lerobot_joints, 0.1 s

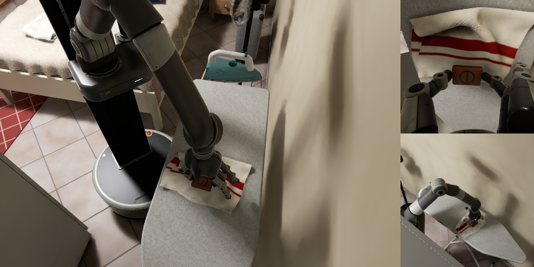R joints -10 37 2 103 -14 46 -40, 600 105 949, 1 0 -100, 76 65 1, 64, tips 0 -45 176, 30 108 171, 0 43 178, -30 95 176. Torso joints 831. Camera 934 -117 1763, -50 32 -81, 54 84 0
{"j1.pos": -9.6, "j2.pos": 37.2, "j3.pos": 1.9, "j4.pos": 102.9, "j5.pos": -13.8, "j6.pos": 45.7, "j7.pos": -39.7, "grip.pos": 42, "thumb_x.pos": 0.0, "thumb_y.pos": -45.0, "thumb_z.pos": 175.7, "index_x.pos": 30.3, "index_y.pos": 107.5, "index_z.pos": 170.6, "middle_x.pos": 0.0, "middle_y.pos": 42.5, "middle_z.pos": 178.0, "ring_x.pos": -30.3, "ring_y.pos": 95.0, "ring_z.pos": 176.0, "t1.pos": 831.2}

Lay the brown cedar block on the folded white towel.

{"j1.pos": -10.1, "j2.pos": 38.1, "j3.pos": 1.6, "j4.pos": 105.0, "j5.pos": -13.2, "j6.pos": 42.8, "j7.pos": -37.7, "grip.pos": 32, "thumb_x.pos": 0.0, "thumb_y.pos": -32.0, "thumb_z.pos": 173.6, "index_x.pos": 30.3, "index_y.pos": 108.1, "index_z.pos": 169.9, "middle_x.pos": 0.0, "middle_y.pos": 23.4, "middle_z.pos": 174.0, "ring_x.pos": -30.3, "ring_y.pos": 95.7, "ring_z.pos": 175.8, "t1.pos": 831.2}
